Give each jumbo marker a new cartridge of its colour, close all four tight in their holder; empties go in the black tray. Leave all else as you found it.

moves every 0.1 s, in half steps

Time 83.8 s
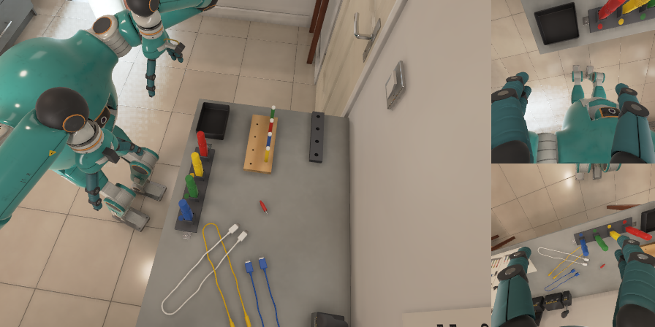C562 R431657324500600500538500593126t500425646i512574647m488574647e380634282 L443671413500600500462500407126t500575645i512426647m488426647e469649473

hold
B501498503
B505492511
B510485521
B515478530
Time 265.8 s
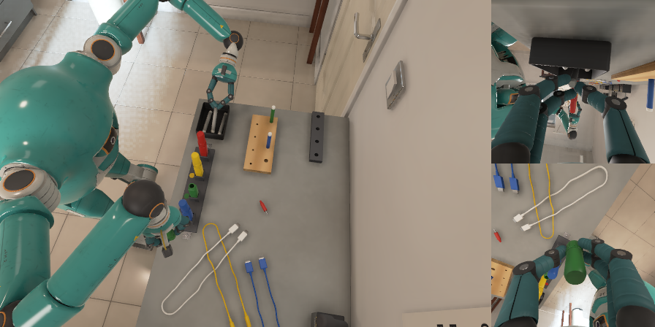C562 R457690300500600500409500459016t500483645i512515645m488516646e407653249 L477722426476547415597506476000t500510645i512488647m488499644e429665506

L501498498t500501500i500499500m500499500
L500494500t500502500i500498500m500497500
L498476499510500498500t500503499i500497499m500496500
L500456497522500498500t500504499i500496499m500495500
L507438495534502496500t500509500i500491500m500486502
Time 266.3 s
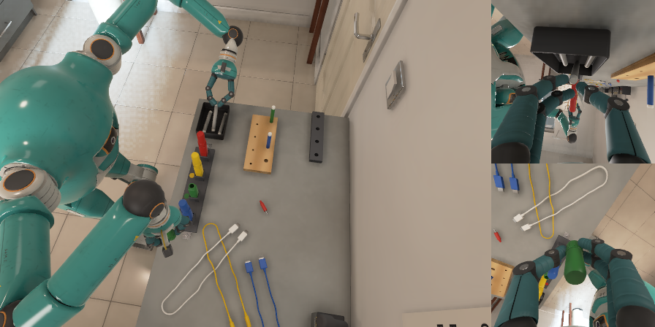C562 R457690300500600500409500459016t500483645i512515645m488516646e407653249 L477717426477554419597507477006t500513645i512485646m488495644e428662506

L518432494542502495500i500494500m500486502e510470488
L544442489545500495500i500497500m500488502
L571458482543500494500
L590472477546500494500
L598480474546500494500
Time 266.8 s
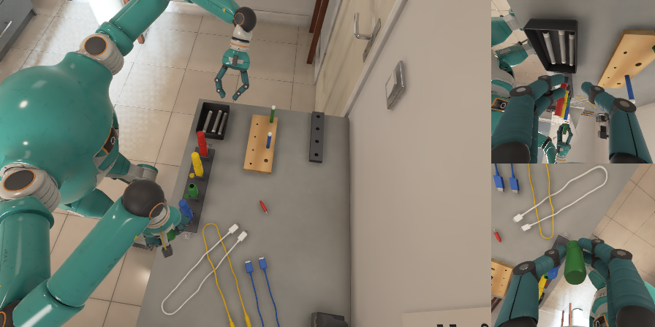C562 R457690300500600500409500459016t500483645i512515645m488516646e407653249 L492704423480583448597511479024t500521645i512479646m488481646e442657496

L602482472546500494500
L602484472547500492500e588476381
L599486472547500492500e575470368
L594490476546500494500
L579502479538500494500
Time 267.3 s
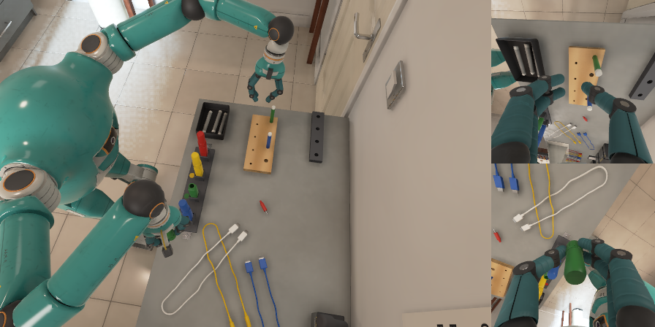C562 R457690300500600500409500459016t500483645i512515645m488516646e407653249 L519700417485598488598513485024t500521645i512479646m488480646e464652462

L558516482529502495500
L532538492518502497500
L511554496
L502552501
L500538500
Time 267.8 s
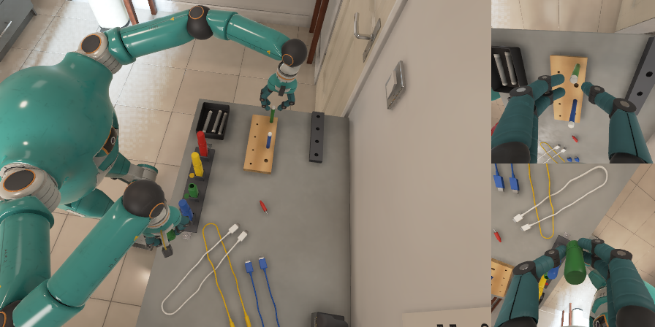C562 R457690300500600500409500459016t500483645i512515645m488516646e407653249 L527709415487599502598513486024t500521645i512479646m488480646e469656449

L498520499
hold
hold
hold
Lt500491499i500508498m500498500
Lt500487496i500510497
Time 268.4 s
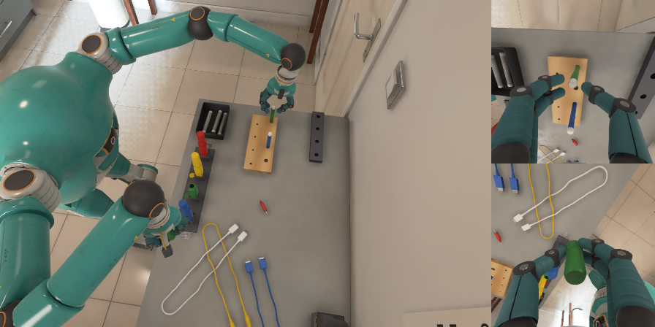C562 R457690300500600500409500459016t500483645i512515645m488516646e407653249 L527712415488599502598513486022t500520645i512481646m488480646e469657450

Lt500487496i500510497
Lt500488495i500510496
Lt500489496i500509496
Lt500489496
hold
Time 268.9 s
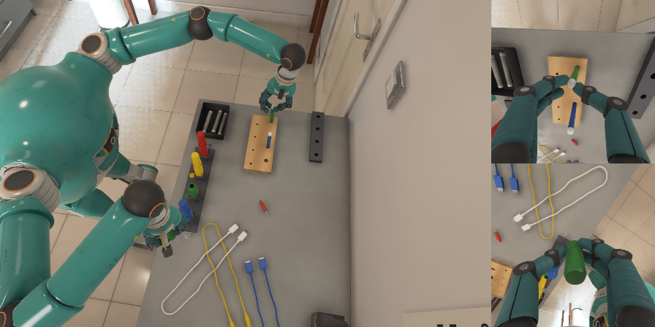C562 R457690300500600500409500459016t500483645i512515645m488516646e407653249 L527712415488599502598513486008t500508642i512486644m488479646e469657450

Lt500490496i500511496
hold
hold
L500494500
L501488498
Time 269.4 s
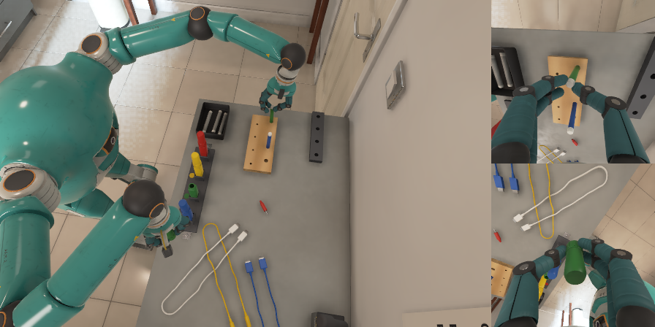C562 R457690300500600500409500459016t500483645i512515645m488516646e407653249 L527711415487599502598513486007t500506642i512485645m488479646e469657450

L501476498
L500466500
L498458499
L500458500
L499474502
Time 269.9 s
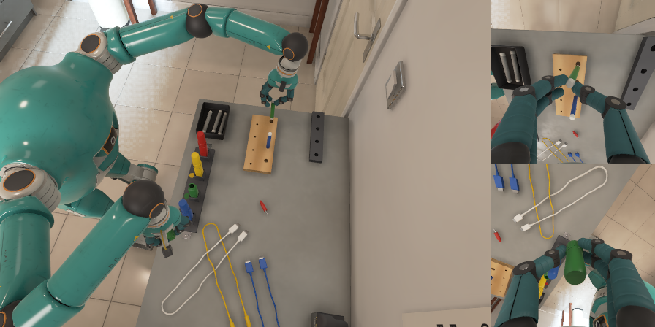C562 R457690300500600500409500459016t500483645i512515645m488516646e407653249 L527702415488599502598513486007t500506642i512485645m488479646e468653448

hold
L500500500
hold
L497496500
L489482501502500501500
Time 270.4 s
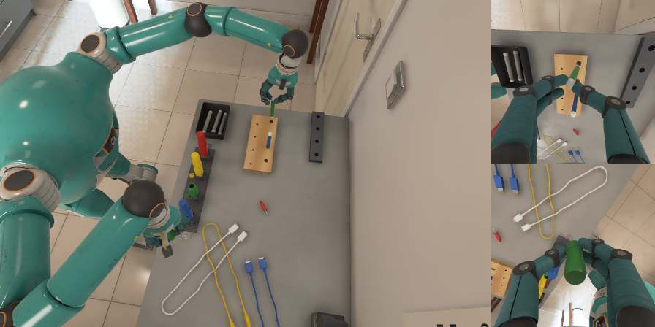C562 R457690300500600500409500459016t500483645i512515645m488516646e407653249 L526700415487599502598513486007t500506642i512485645m488479646e468652448

L474462500502500504500
L454444486502500504500
L440434472503500505500
L435446453
L436464433502500504500
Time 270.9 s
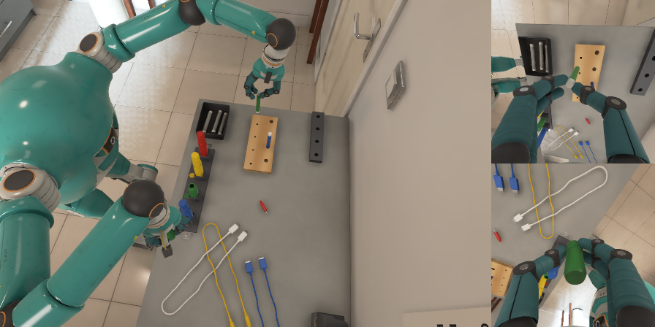C562 R457690300500600500409500459016t500483645i512515645m488516646e407653249 L512686407484599504598516486007t500506642i512485645m488479646e465645451

L441482420
Rm500483492 L446490411e499484466
L446494408e499482460
L445496409
L446496408
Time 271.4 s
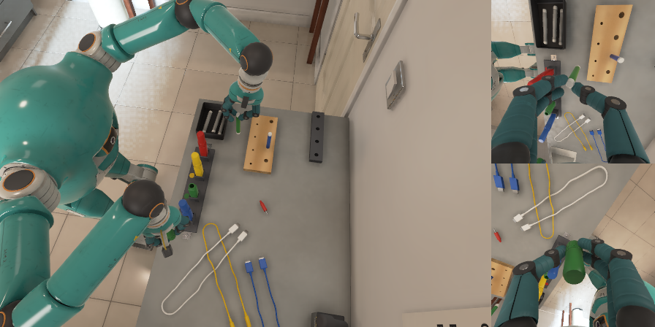C562 R457690300500600500409500459016t500483645i512515645m488516645e407652249 L497684383483598505598517486007t500506642i512485645m488479646e465640442

L447496406
L449496407
Rt500517493m500483492 L450496409
L449496410
L446494411
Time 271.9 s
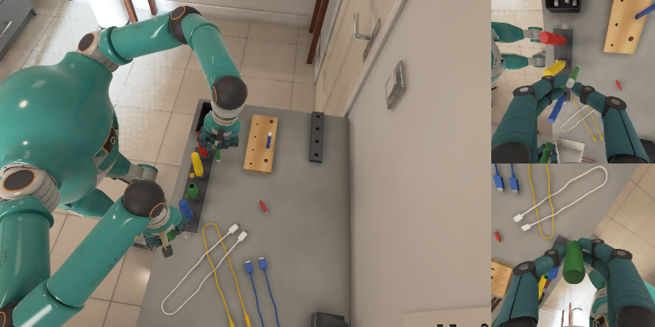C562 R457690300500600500409500459016t500483645i512515645m488516645e407652249 L482683358483598505598517486007t500506642i512485645m488479646e463639424

L442494415
L441496424
L437500441
L436506461
L454514481
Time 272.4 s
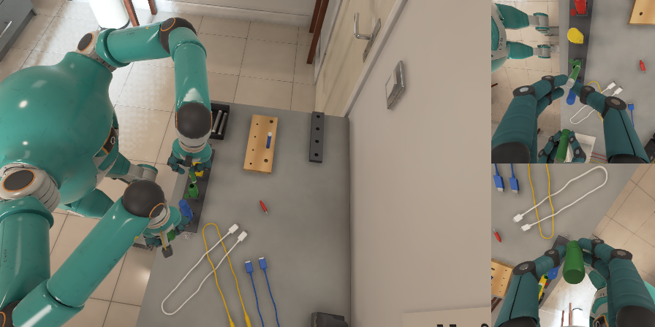C562 R457690300500600500409500459016t500483645i512515645m488516645e407652249 L466683341483598505598517486007t500506642i512485645m488479646e459637411

L478520492
L493516497
hold
hold
hold
L502502501
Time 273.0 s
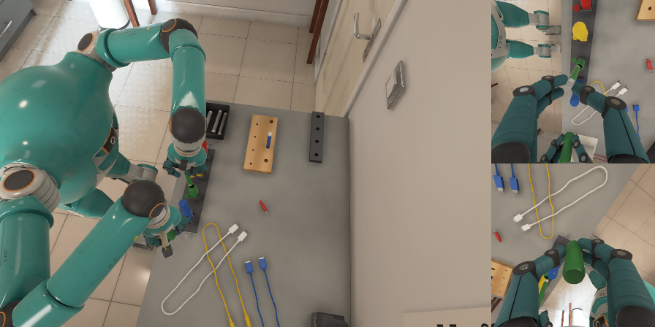C562 R457690300500600500409500459016t500483645i512515645m488516645e407652249 L464686341483598505598517486007t500506642i512485645m488479646e460638411

L503506500e497496503
L504510498
L504510498
L503510500
L502512501
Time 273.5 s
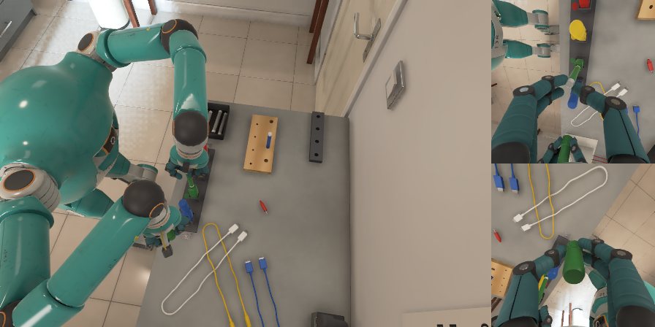C562 R457690300500600500409500459016t500483645i512515645m488516645e407653249 L465688341483598505597517486007t500506642i512485645m488479646e460638411

L500512500
L501512498
L501508498
hold
hold
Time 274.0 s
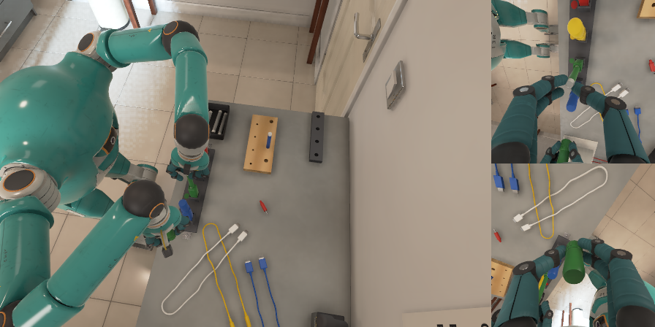C562 R457690300500600500409500459016t500483645i512515645m488516645e407653249 L465690340483598505597517486007t500506642i512485645m488479646e461639411

L500518500
L500536500
L499550502
L499558502
L499558502
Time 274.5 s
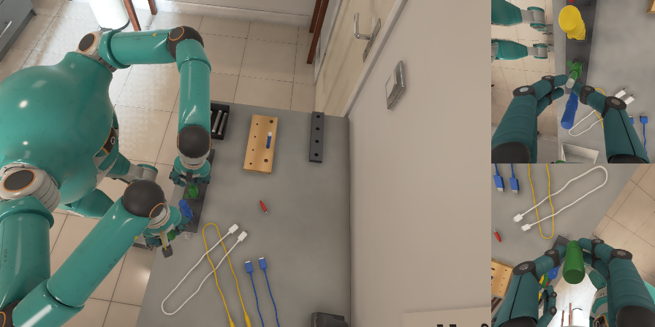C562 R457690300500600500409500459016t500483645i512515645m488516645e407653249 L465702341483598505598517486007t500506642i512485645m488479646e463644412

L500550500
L501538498
L501526498
L500512500
hold
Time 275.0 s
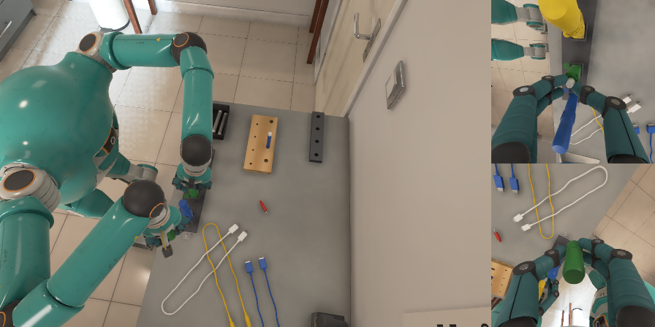C562 R457690300500600500409500459016t500483645i512515645m488516645e407653249 L465710341483598505597517486007t500506642i512485645m488479646e464648412

hold
L500500500
Lt500494497i500509497
Lt500498499i500503499
L503498500t500501500i500499500m500499500
Rt500518492i500490496m500483493 Lt500502500i500498500m500497500
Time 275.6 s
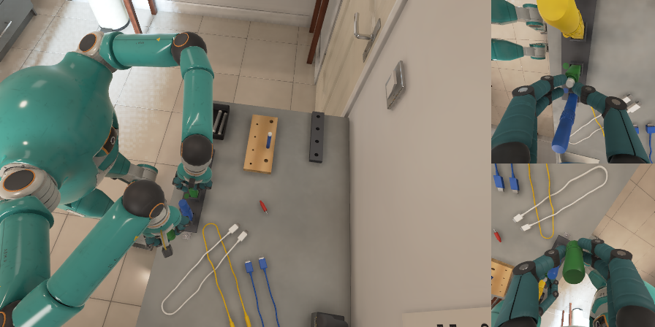C562 R457690300500600500409500459016t500483645i512515645m488516645e407653249 L465710341483598504598517486010t500507643i512483645m488478646e465648412

L500494500t500503500i500497500m500496500
L500474500498500499500m500499500
L500450500498500496500m500502500
L499428502497500495500t500508501m500504500
R499500504 L497418510497498495500t500510502i500500501
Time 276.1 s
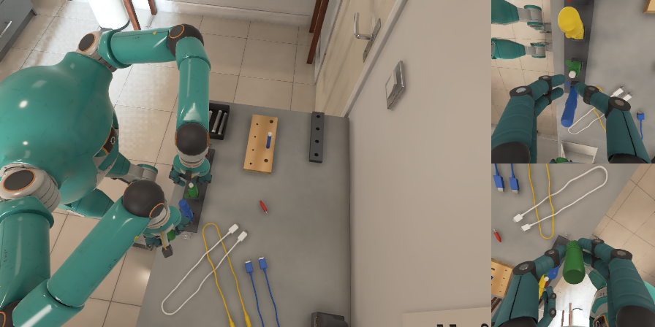C562 R457690300500600500409500459016t500483645i512515645m488516645e407653249 L465697341486599502598514486017t500513643i512480645m488478646e463643413

R504498524500494500500 L501430531t500509502
R510498549500486500500e536492522 L506454556500500497500t500506502i500500501
R514498578500478500500 L512476584i500499500
R515496599500474500500 L511492604i500499500e505488602
R516498608500472500500 L512498612
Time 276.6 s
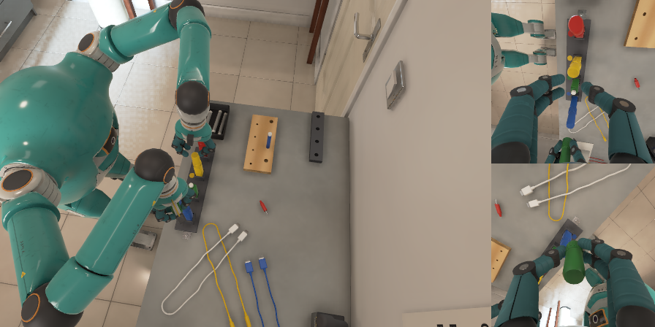C562 R460689319500600500418500443016t500483645i512515645m488516645e420651256 L467688362488599502598512486024t500521646i512480646m488479646e463636431

R517500603500470500500 L512498612
R518506596500472500500 L512498610
R517514588501476498500e557500564 L513498602
R511532563503482500500e536506542 L510500580
R505550535502490501500 L507502555
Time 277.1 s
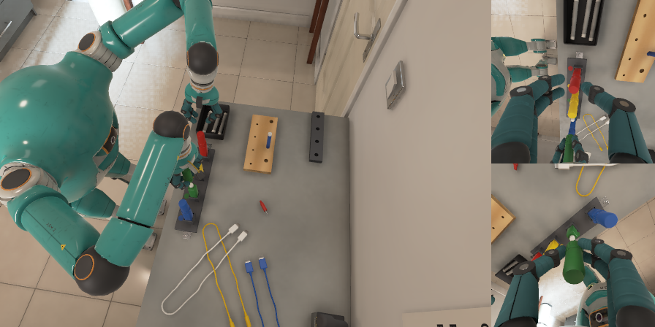C562 R464695341500600500432500427016t500483645i512515645m488516645e437652273 L470688388488599501598512486024t500521646i512480646m488479646e460638458

R502554514 L504502527
R500546503501500498500
R500528500
L498500499
hold
hold
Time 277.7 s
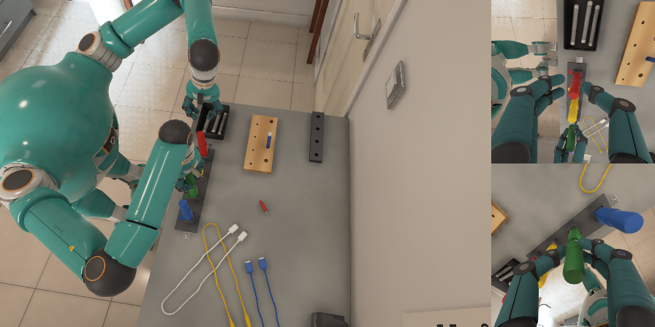C562 R464703343500600500432500426016t500483645i512515645m488516645e439657273 L471688390488599502598512486024t500521646i512480646m488479646e459638461

R498506499
R497514500
R497518500
R500520500
R500518500
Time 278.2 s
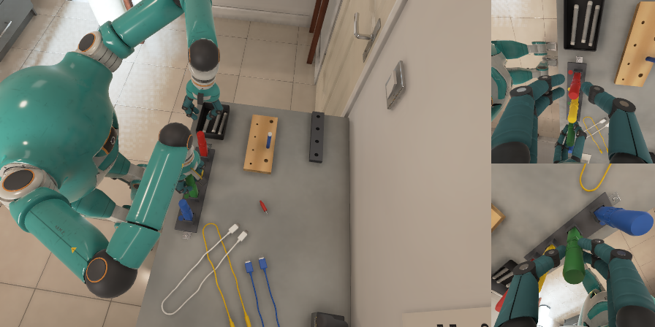C562 R464706343500600500432500426016t500483645i512515645m488516645e439659273 L471688390488599502598512486024t500521646i512480646m488479646e459638461

R500514500500502500500
R500510500500514500500
R500506500500530500500
R501502498500550500500e496486499
R500500497500568500500t500521490i500487495m500481492
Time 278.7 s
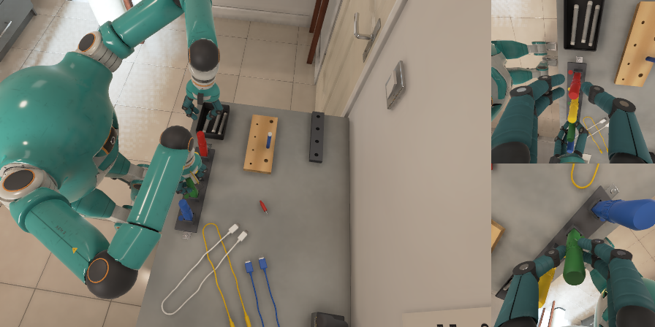C562 R464709342500600500418500443016t500483645i512515645m488516645e438658272 L471688390488599502598512486024t500521646i512480646m488479646e459638461

R500500497500588500500t500524488i500485494m500479491
R498500499500602500500t500519491i500489496m500483493
R498500499500608500500t500518492e496486499
R498500499500610500500t500520491i500488496m500482493
R498500499500610500500t500523489i500486494m500480491
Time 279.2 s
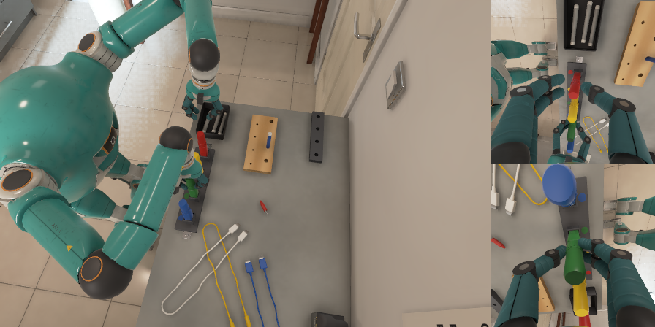C562 R464709342500600500405500533015t500483645i512515645m488516645e437655272 L471688390488599502598512486024t500521646i512480646m488479646e459638461

R498500499502610501500t500525487i500483493m500477490e494484501
R498502499502610501500t500526486m500476489
R498500499500610500500
R500500500500610500500e494482501
R499500502500610500500
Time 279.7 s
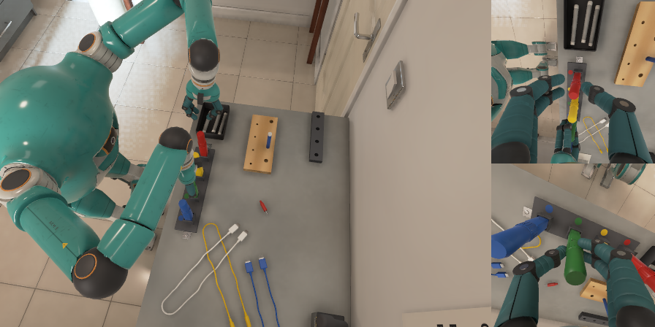C562 R463709342500600500470500595015t500484644i512515645m488516645e436651272 L471688390488599502598512486024t500521646i512480646m488479646e459638461

R499500502500610500500
R499500502500612500500t500523488i500484493m500478490e496486502
R500500500500610500500t500526486i500482492m500476489
R499500502500610500500e496482505
R500500503500610500500
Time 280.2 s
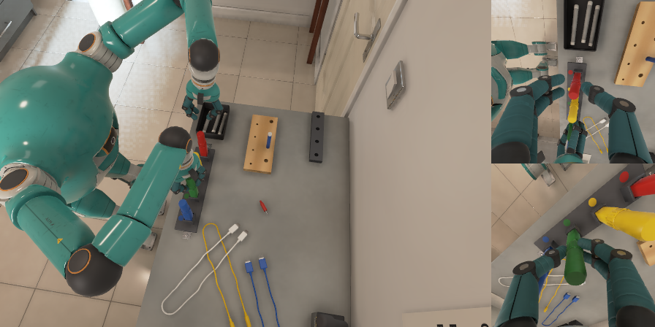C562 R463709342500600500575500566015t500484644i512515645m488516645e435647273 L471688390488599502598512486024t500521646i512480646m488479646e459638461

R500500503500610500500 L500500500
R502500501500612500500e495482506
R502500501500610500500
R500500500500610500500
R502500501500610500500e495480506
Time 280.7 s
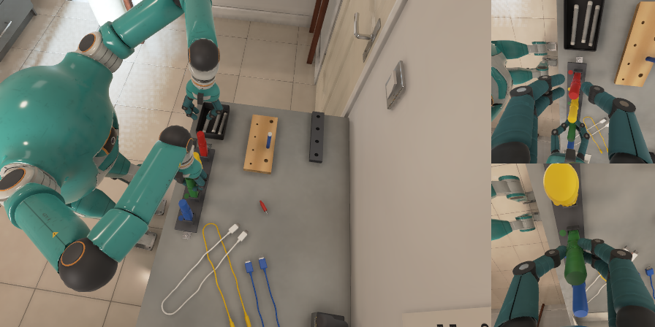C562 R463709343500600500595500469015t500484644i512515645m488516645e434643274 L471688390488599502598512486024t500521646i512480646m488479646e459638461

R502500501500610500500
R502500501500610500500
R501500498500610500500e493482505
R503500500500602500500
R502500501500564500500
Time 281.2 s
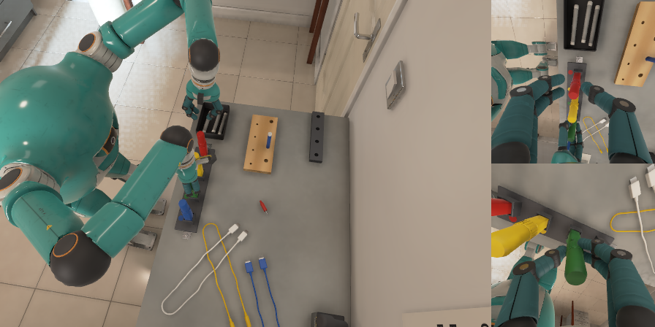C562 R464709343500600500524500403015t500484644i512515645m488516645e433638276 L471688390488599502598512486024t500521646i512480646m488479646e459638461

R500500500500524500500t500524488i500484494m500477490
Rt500519492i500488496m500481492
Rt500518492i500489496m500482493
Rt500514494i500491497m500486495
R500498500500498500500t500505498i500497499m500495498
R500496500500488500500t500499500i500501500m500501500
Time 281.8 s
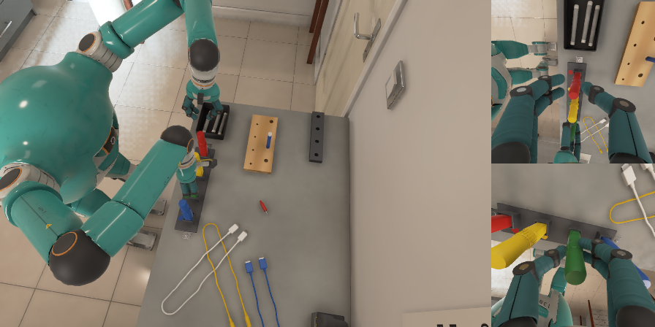C562 R464709343500600500514500401016t500483645i512515646m488517646e432638276 L471688390488599502598512486024t500521646i512480646m488479646e459638461

R499496502500454500500t500499500i500502500m500502500
R497500500500420500500t500498500i500503500m500503500e503508497
R498500499500400500500t500497500i500503500m500503500
R498500499500392500500
R498500499500390500500t500498500i500503500e503516493
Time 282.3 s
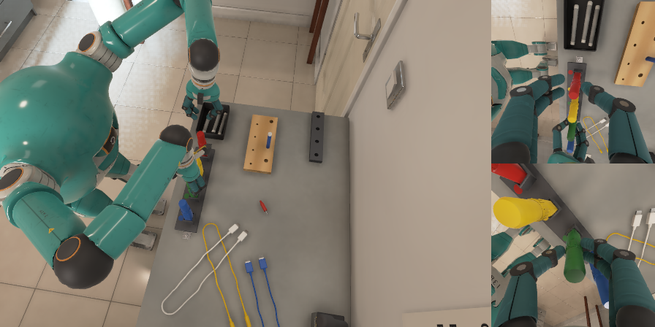C562 R463708343500600500577500436024t500479645i512519646m488521646e433641275 L471688390488599502598512486024t500521646i512480646m488479646e459638461

R498500499500390500500t500498500i500503500m500502500
R498500499500390500500t500498500
R498500496500390500500i500502501e502514494
R500500497500390500500t500498501
R498500499500390500500
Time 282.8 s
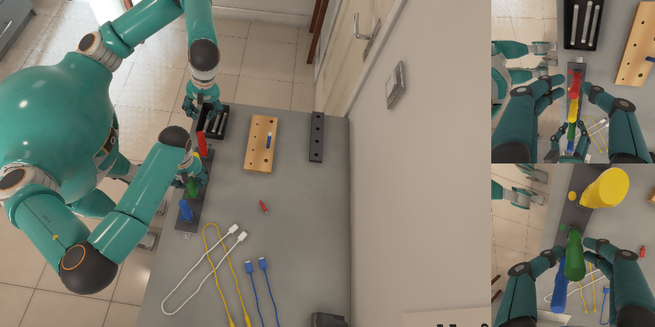C562 R463708342500600500597500524029t500477645i512523646m488523646e434645273 L471688390488599502598512486024t500521646i512480646m488479646e459638461

R501500498500388500500i500501500
R501500498500388500500m500501501e504514498
R501502498500390500500
R501502498500390500500
R503500500500390500500e504510501
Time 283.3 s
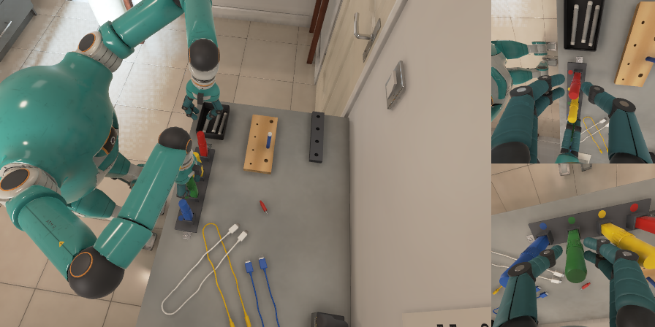C562 R463708342500600500518500598032t500475646i512524647m488524647e436650272 L471688390488599502598512486024t500521646i512480646m488479646e459638461

R503500500500390500500
R502500501498390499500
R503502500498390499500
R503500500500390500500e504512501
R502500501500390500500
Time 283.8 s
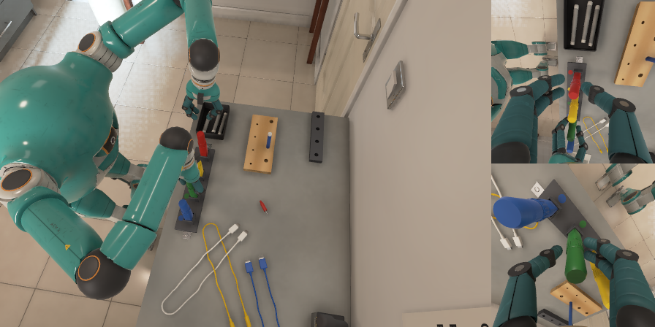C562 R464708342500600500424500565032t500475646i512524647m488524647e437654272 L471688390488599502598512486024t500521646i512480646m488479646e459638461

R502500501500390500500
R502500501500390500500e506512505
R500500503500390500500
R499500504500390500500
R500502503500390500500e505510504
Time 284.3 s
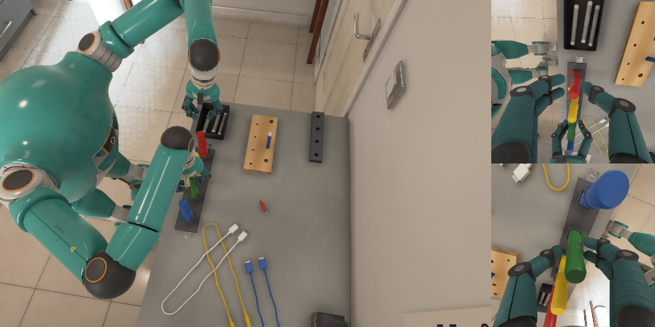C562 R464708342500600500406500467032t500475646i512524647m488524647e439658272 L471688390488599502598512486024t500521646i512480646m488479646e459638461

R500500500500396500500
R498500499500436500500
hold
hold
R502500501500500500500
hold
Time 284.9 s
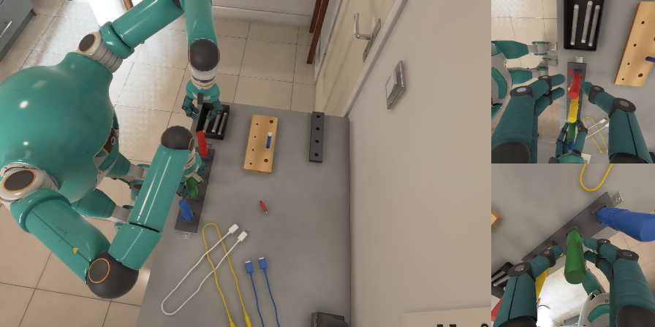C562 R464709342500600500433500426032t500475646i512524647m488524647e439660273 L471688390488599502598512486024t500521646i512480646m488479646e459638461

R500500500
Rt500505500i500496500m500495500
Rt500506500i500495500m500494500
R500500500500502500500t500506500i500495500m500494500
R500500500500506500500t500505500i500495500m500495500
R500498500500516500500t500506498i500496499m500495498
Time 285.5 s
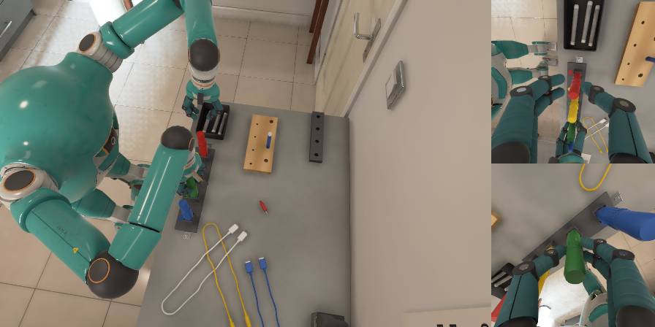C562 R464709342500600500431500427020t500481646i512518647m488519647e439660273 L471688390488599502598512486024t500521646i512480646m488479646e459638461

R500498500500546500500t500514494i500491497m500488496
R500500500500576500500t500517492i500488495m500486494
R501500498500596500500t500514493i500490496m500488495e494482498
R500500497500606500500t500514495m500487496
R500498497498610499500i500491497m500487496
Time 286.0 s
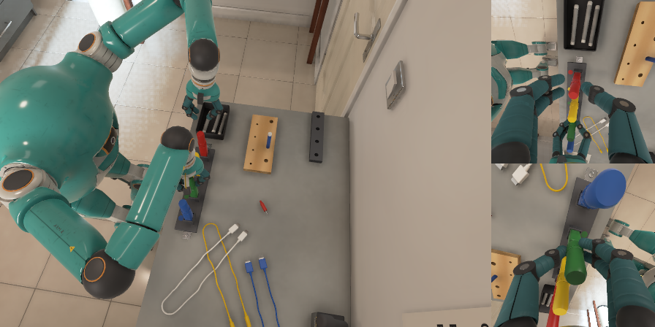C562 R464708342500600500402500480016t500483645i512516646m488517646e438657272 L471688390488599502598512486024t500521646i512480646m488479646e459638461

R498500499500610500500t500516494i500489497m500485495
R498500499500610500500t500518492i500488496m500484494e494484498
R500500497500610500500t500519491i500487495m500483493
R498500499500610500500t500518492m500484494
R498500499500612500500t500517493i500489496m500485494e493480499
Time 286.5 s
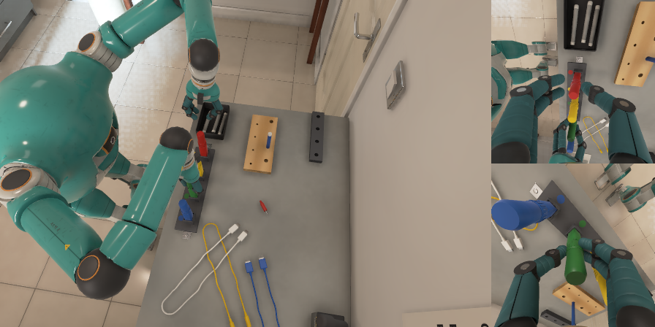C562 R464709342500600500442500581016t500484645i512516646m488517647e437654272 L471688390488599502598512486024t500521646i512480646m488479646e459638461

R498500499500610500500
R497500500500610500500t500516493
R497500500500612500500t500515494i500490497m500486495
R499500502500612500500e495480503
R499500502500610500500
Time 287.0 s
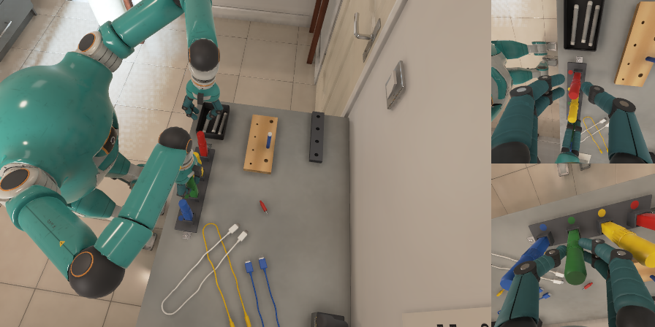C562 R463709342500600500541500591016t500483645i512516646m488517647e435649272 L471688390488599502598512486024t500521646i512480646m488479646e459638461

R497500503500610500500
R497500503500610500500t500514494m500487495e496484505
R499500502500610500500i500491496
R502500501500610500500i500491497
R500500503500610500500e497482507
